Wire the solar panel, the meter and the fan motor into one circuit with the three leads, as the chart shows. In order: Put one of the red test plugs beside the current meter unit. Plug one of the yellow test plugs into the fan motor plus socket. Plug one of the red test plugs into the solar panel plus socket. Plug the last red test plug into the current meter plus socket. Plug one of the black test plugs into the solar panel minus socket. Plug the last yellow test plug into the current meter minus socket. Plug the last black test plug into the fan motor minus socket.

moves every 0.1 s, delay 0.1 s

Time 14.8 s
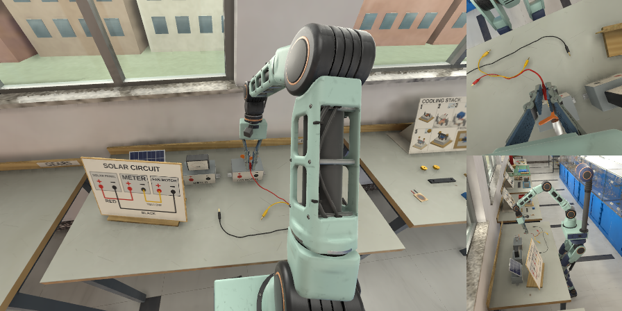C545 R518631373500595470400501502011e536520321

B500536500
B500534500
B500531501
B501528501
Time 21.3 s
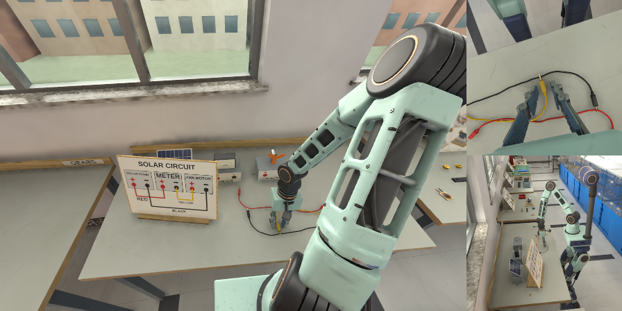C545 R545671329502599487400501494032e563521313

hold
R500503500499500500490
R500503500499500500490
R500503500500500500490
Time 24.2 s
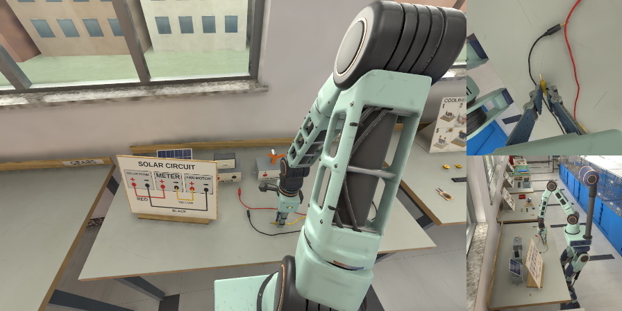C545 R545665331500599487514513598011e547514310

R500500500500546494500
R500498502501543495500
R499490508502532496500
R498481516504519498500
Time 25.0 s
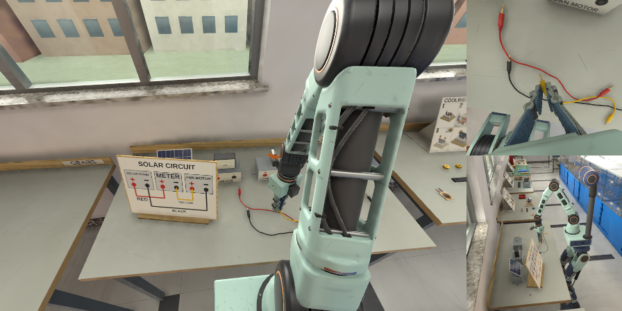C545 R545657345499600496587503550011e537510306

R495505545507517501500
R494509544507517501500
R494511542507516501500
R495511538506514501500
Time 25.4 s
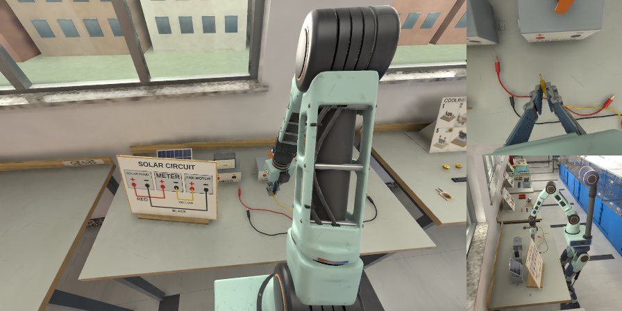C545 R543659364498600505597501526011e534515314

R496510531505512501500
R497509525504510501500
R498506515503506501500
R499503506
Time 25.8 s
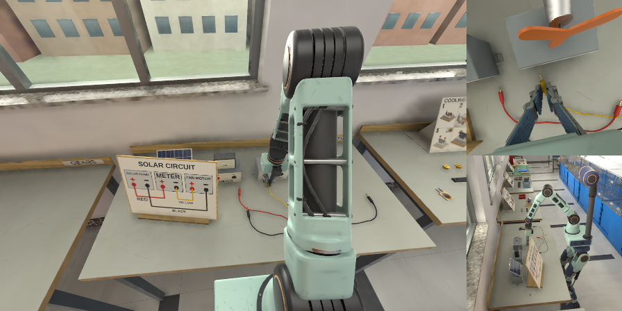C545 R541663376498599511600501510011e532521321

R500501502
R500500501501500500500
hold
hold
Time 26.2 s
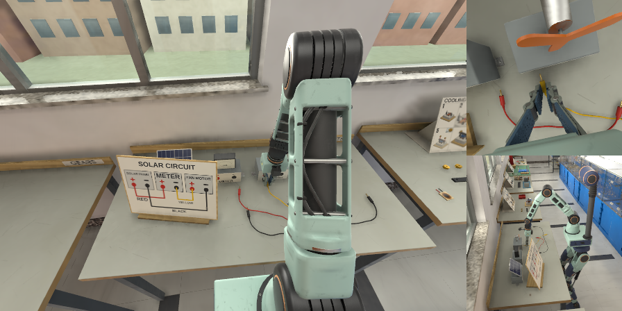C545 R541664377498599513600501508011e532522322

hold
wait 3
R499500503
R499499507
R499500510
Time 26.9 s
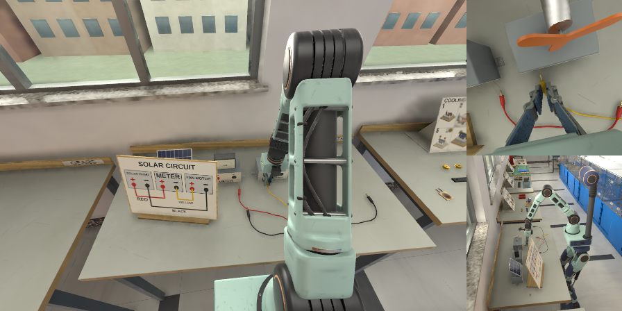C545 R541664378498599513600501509011e532522322

R499500511
R499500513
R499499517501501500500
R499499520
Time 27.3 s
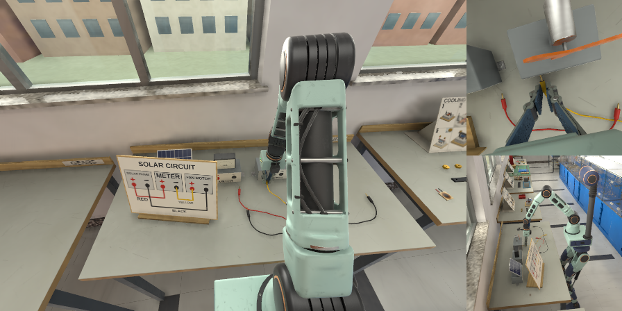C545 R540664381498599511600501509011e531523325

R499498522
hold
hold
R500495511
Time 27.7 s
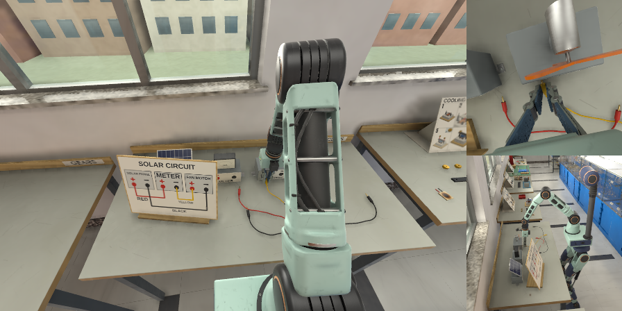C545 R540665383498600509600502508011e530526327

R500495507
hold
R500495507
hold
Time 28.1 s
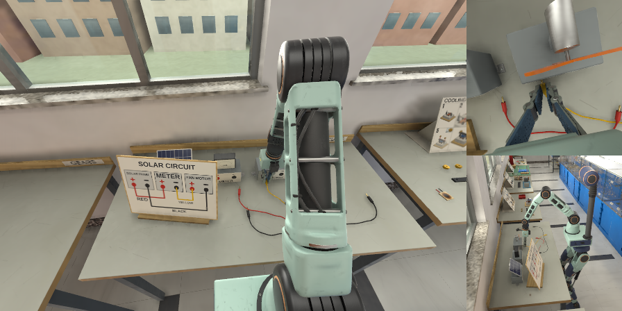C545 R540665382498599511600501508011e531525325

hold
hold
hold
R500497497
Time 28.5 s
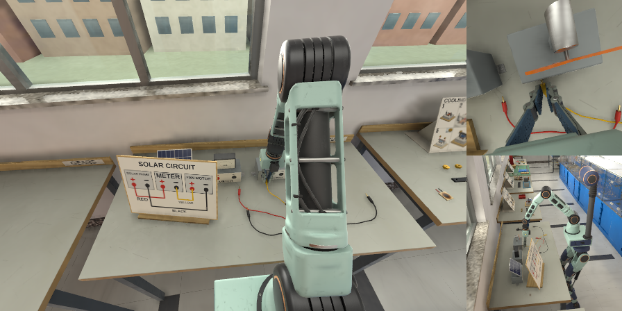C545 R540664383498599511600501508011e531524325

R501497486
R502502474
R503507472
R503513479
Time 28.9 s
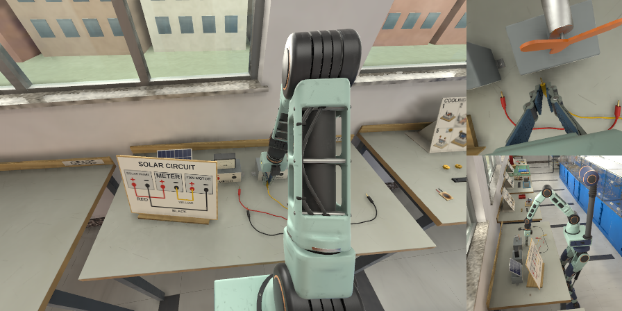C545 R541664377498599513600501508011e532521322

R502517488
R501516495
R500512498500500500521
R500506499
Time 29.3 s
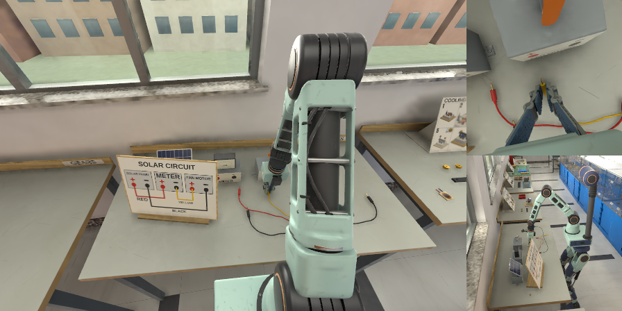C545 R542670371498599513600501508011e535523324

hold
R500500501
hold
hold
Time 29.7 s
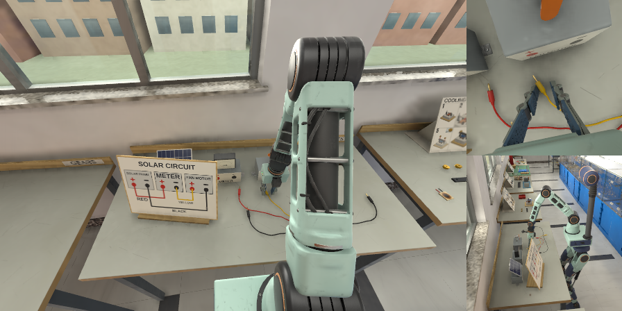C545 R542672371498599513600501508032e535524325

hold
hold
hold
hold
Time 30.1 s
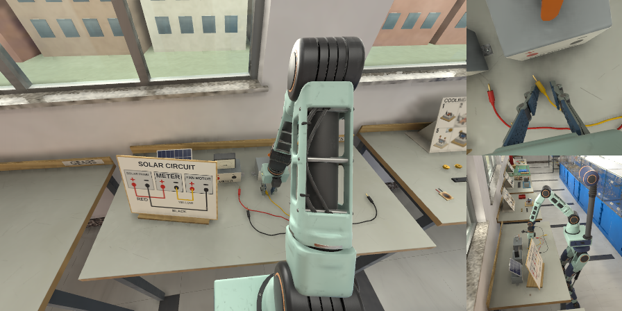C545 R542672371498599513600501508032e535524325

R499499500499493500500
R498498501497487499500
R498499502497485499500
R497501501497484500500
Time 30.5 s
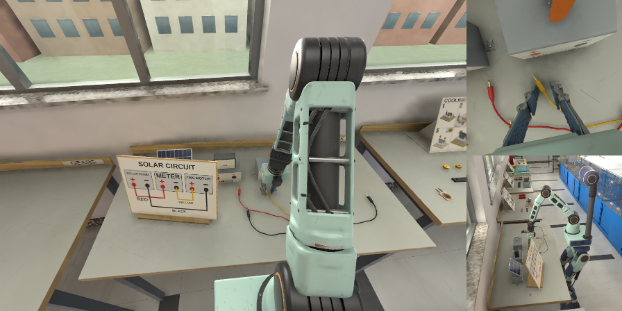C545 R541671371497599511599501517032e536524325

R498502501498485500500
R499502501498487500500
R499502500499492500500
hold
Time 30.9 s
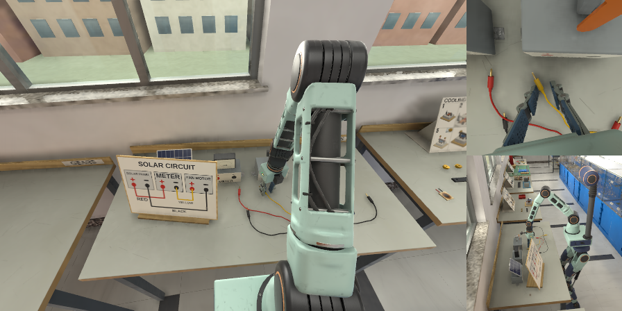C545 R540672372496600507592502538032e538526326

hold
R500501500500501500468
hold
hold
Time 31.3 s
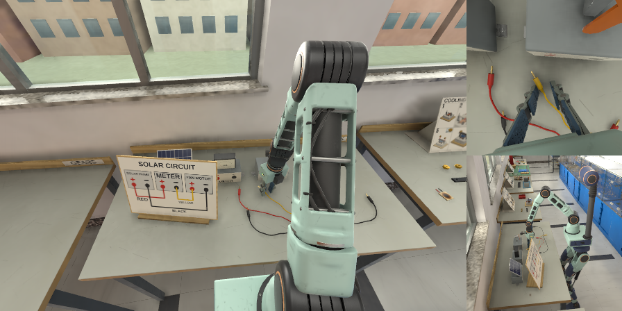C545 R540672372496600506591501541030e538526326

hold
hold
hold
hold
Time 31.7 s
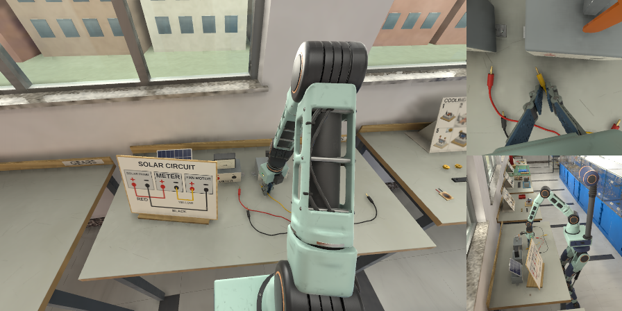C545 R540672371496600506592501540011e538526326

hold
R500499500500500500515
R500499500500500500512
R500500500
hold
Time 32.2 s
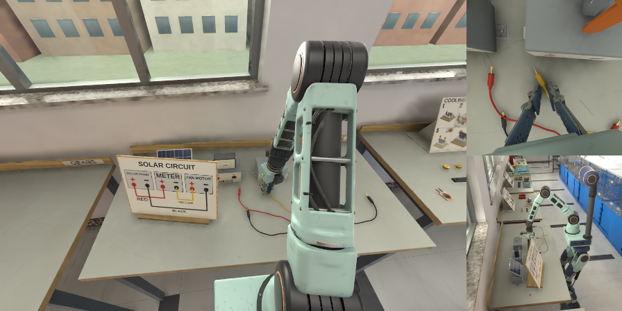C545 R540672371496600506592501540022e538526326

R499500503500499500500
R496499507500498500500
R495499509500498500500
R495500509500498500500
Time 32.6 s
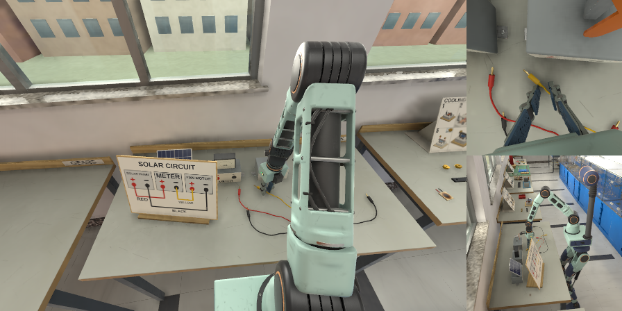C545 R539672373496600506591501541023e537526326

R497501506
R499501503500499500500
hold
hold
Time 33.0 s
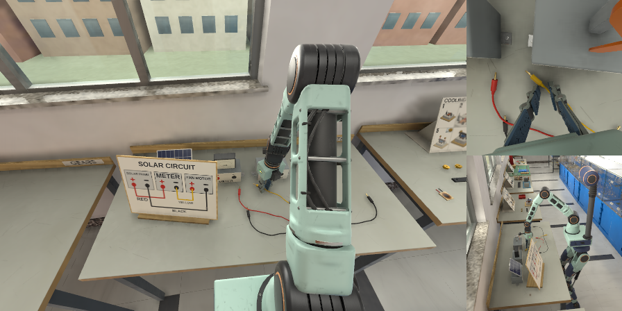C545 R538672375496600506590501543023e537527327

hold
hold
R498500501500493500500
R497499503500486500500
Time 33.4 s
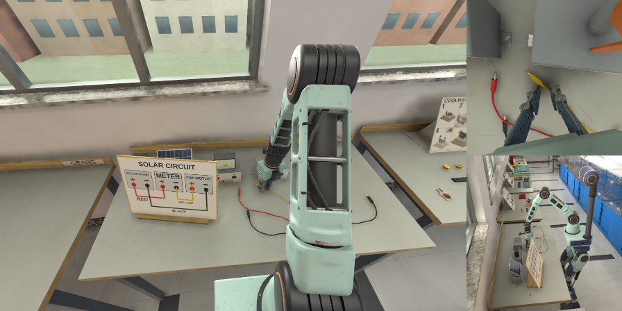C545 R538672375495600506590501544023e537527327

R496498504500483500500
R495498503500483500500
R496500504500483500500
R495501505500483500500
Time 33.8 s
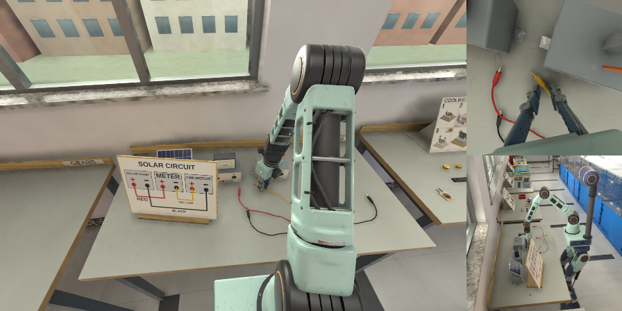C545 R536671377494600505578501563023e539527328

R495501505500484500500
R494501504500485500500
R497501503500491501500
hold
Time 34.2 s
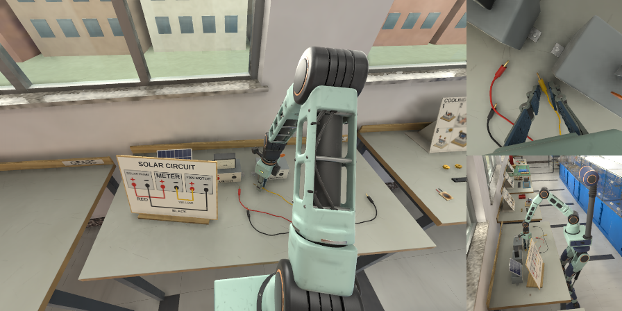C545 R534672379494600503560501580023e541529329

hold
R500500500500501500477
R500500500
hold
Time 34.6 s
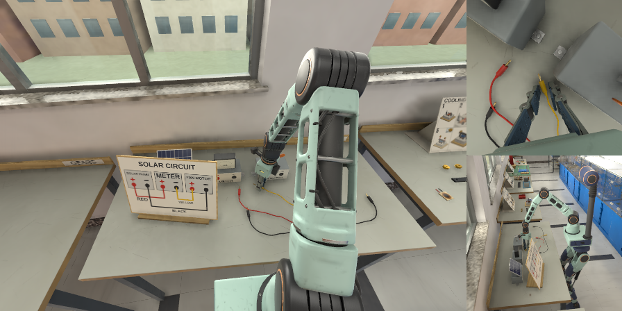C545 R533672379493600503558502581023e542529329

hold
hold
hold
hold
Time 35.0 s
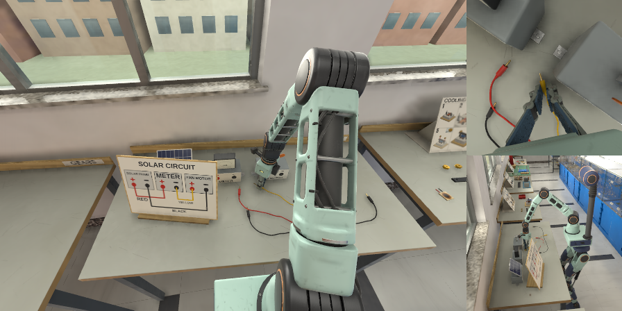C545 R533672379493600503558502581010e542529329

hold
R503496498500507500500
R506493496500515499500
R507491495500518499500
R506491497500518500500
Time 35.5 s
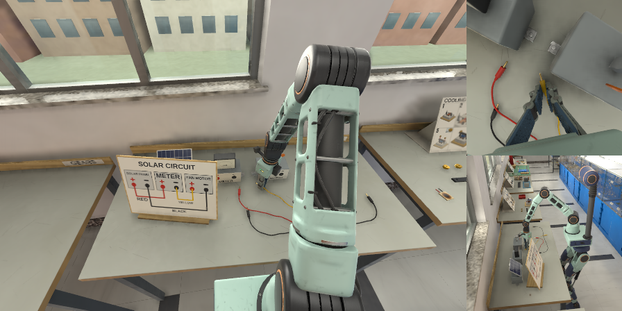C545 R535670378494600504569502572010e541528328

R507492497499519500500
R506492498499519500500
R504494499500518499500
R504495500500519499500
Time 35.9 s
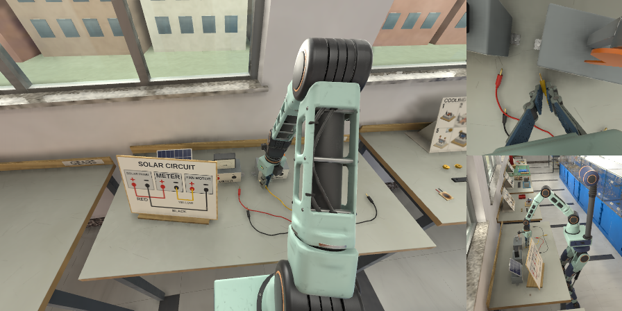C545 R538667377495600505587502550010e538525325

R504495502500519500500
R504495503500518500500
R503495503500518500500
R503495502501518500500
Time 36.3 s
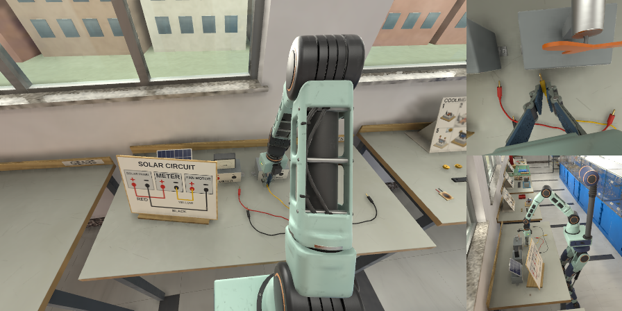C545 R540665377497600506597501524010e534523324

R502497501501513500500e490498498
R501499500500506500500
R500500500
hold
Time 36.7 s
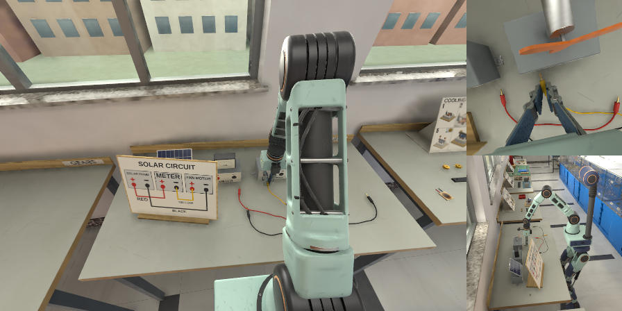C545 R541663378498600507600501508010e531523323

R500500500500500500500
hold
R500500501
R500500503
R501501506
R500501509
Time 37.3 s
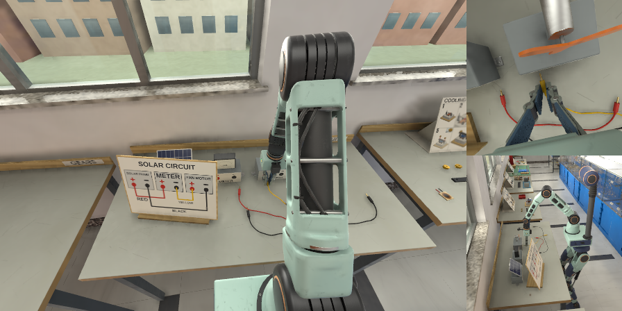C545 R541663378498600507600501508010e531523324

R499500511
R498499513
R499499516
R500500514
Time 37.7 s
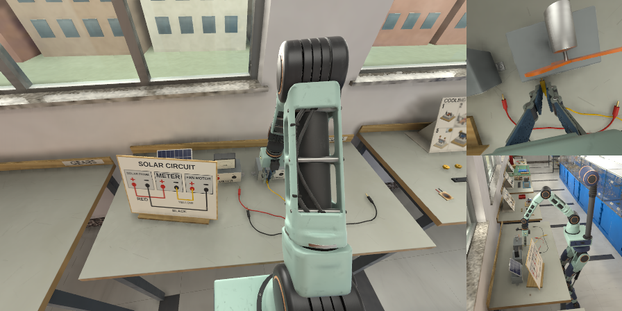C545 R541663383498600507600502508011e531525326

R500500512
hold
hold
R501500503
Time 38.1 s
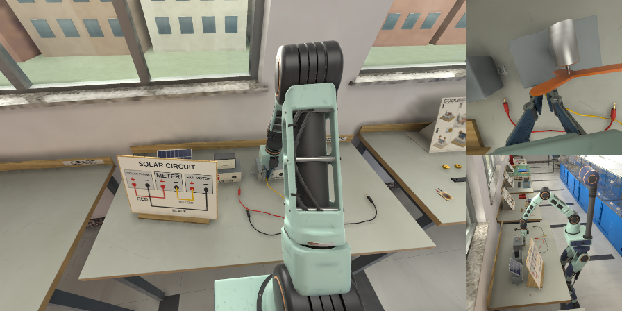C545 R540663385498600506600502508011e530526327

R501500500
R501500499
hold
hold
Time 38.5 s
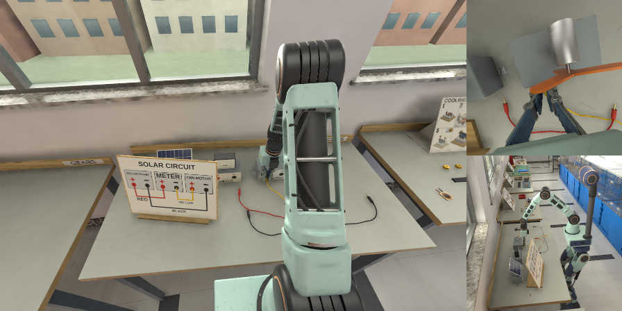C545 R540664385498600507600502508010e531526326

hold
hold
R501499499500501500515
hold
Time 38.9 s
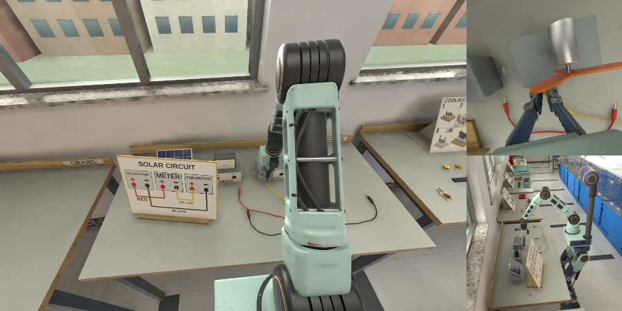C545 R540664385498600507600502508010e531526326

hold
R499500500
R499499500500499500512
R500490496
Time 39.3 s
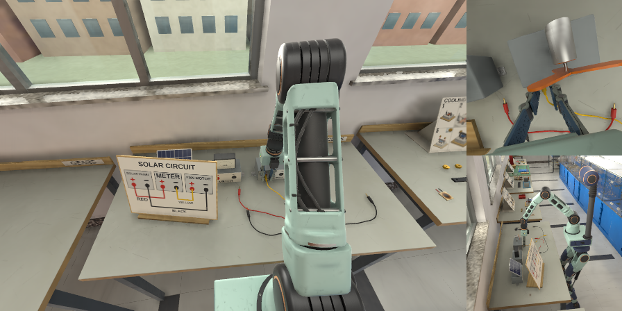C545 R541663385498600507600502507026e531526326

R499481491498497500500
R491481487495493500500
R481486485492489500500
R472492487490487500500
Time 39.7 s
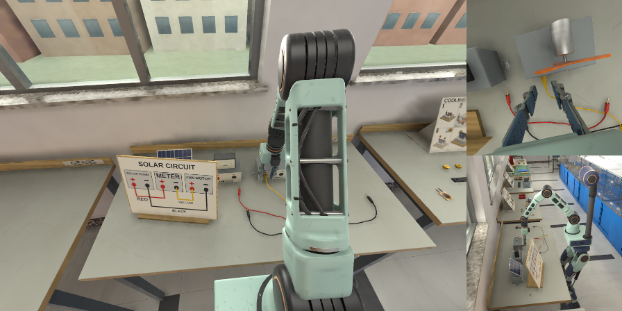C545 R539657381497600504599502513038e530522322

R467497488489486501500
R467500489490486502500
R467500490490486502500
R467500491490486503500
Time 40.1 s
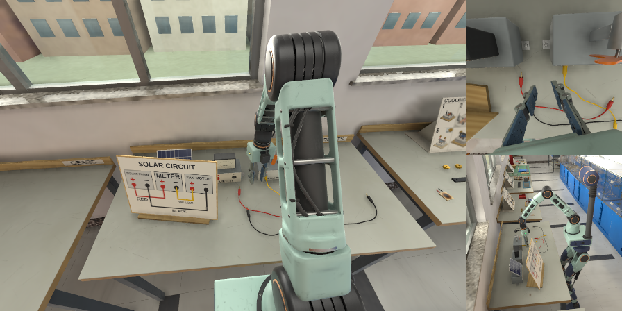C545 R526655376497599489594506532038e525523323

R467501492490486503500
R471501492491488503500
R476501492493487504500
R486501495497473509500
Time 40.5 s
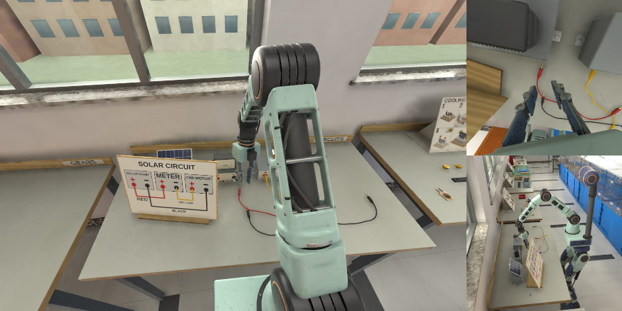C545 R512655372497597474586516549038e521528327

R495500498500458514500
R501500499501451516500
R501500500501450516500
R500500500501449516500
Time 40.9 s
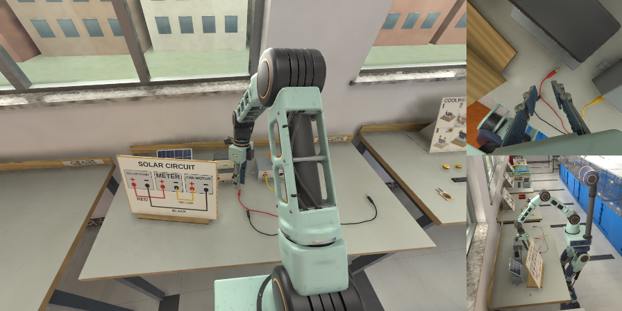C545 R507656371497595470544528585038e525529329

R500500500501449516500
R500500499501449516500
R500500500502449516500
R500500500502450516500
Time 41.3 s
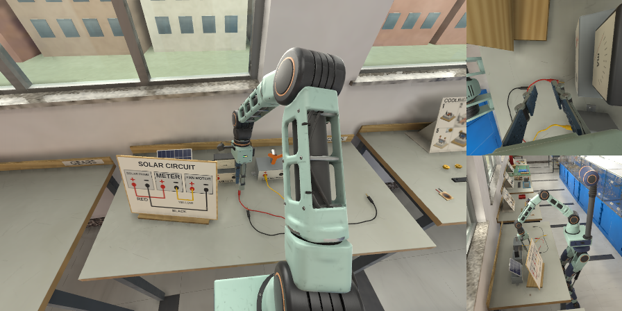C545 R507655370498595469465528589038e534530330

R500500500501449516500e515505503
R500500500501449515500e515506503
R500500500501452515500e517507503
R501500500501468510500
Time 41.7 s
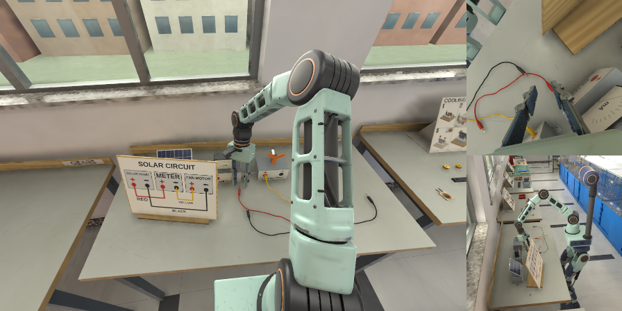C545 R507655369499595469408511538038e541532331

R500500500501484505500
hold
hold
hold
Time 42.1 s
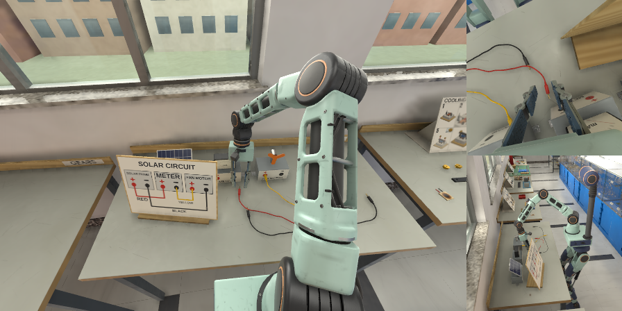C545 R507655369499595470400501507038e545534332

R500514500500500500490
R499527499
R499534499499499500500
R499532499
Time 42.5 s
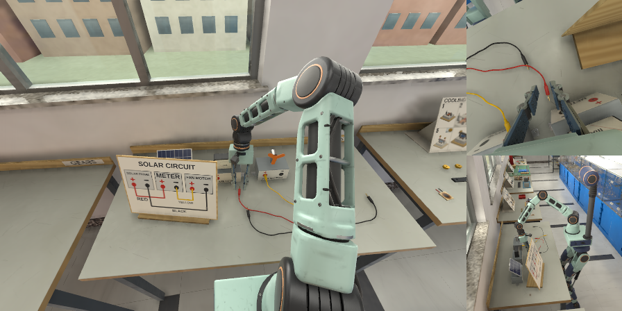C545 R507661369499595470400501507028e544537334

R499526499
R499516500501500500500
R499507500
R500503500501500500490
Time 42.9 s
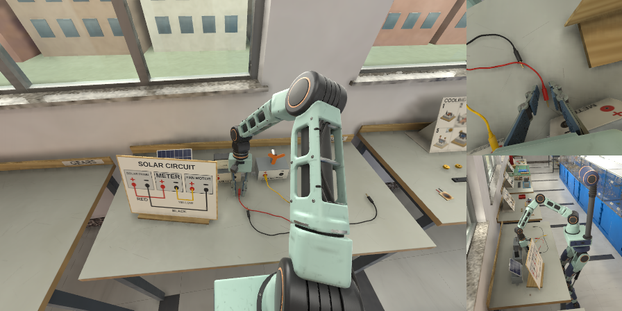C545 R507671368500595469400502506028e543544339

R500503500500500500490
R500503500500500500490
R501503500500500500477
R500503500
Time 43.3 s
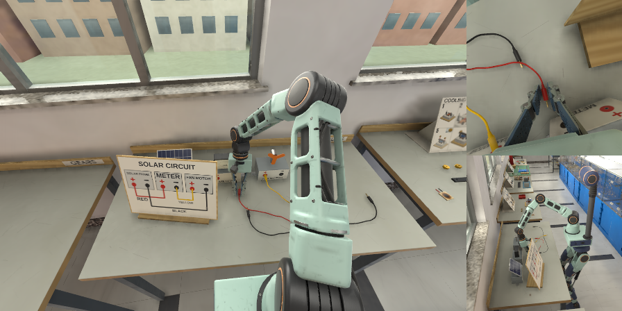C545 R507672368499595470400501506018e543544339

hold
hold
hold
hold
